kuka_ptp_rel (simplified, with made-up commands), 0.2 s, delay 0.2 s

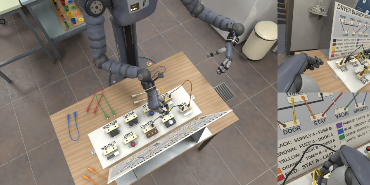R joints 15 14 -26 102 -13 -58 93, 621 -130 86, 55 47 -69, 71 -70 8, 0, tips 15 36 124, 16 59 126, 6 44 66, -10 42 59, -22 40 53. L joints 17 31 3 88 88 -74 -1, 539 236 140, -15 -79 -59, -96 25 -9, 96, tips 15 12 123, 21 -106 124, 4 -106 125, -13 -107 122, -28 -104 102. Torso joints 766. Camera 941 -442 1131, -42 20 -89, 51 86 -4

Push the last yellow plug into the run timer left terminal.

R: PTP_REL {A1 0.73, A2 0.06, A3 -0.83, A4 -1.84, A5 -0.40, A6 1.01, A7 1.22}
R: GRIP(0.0)
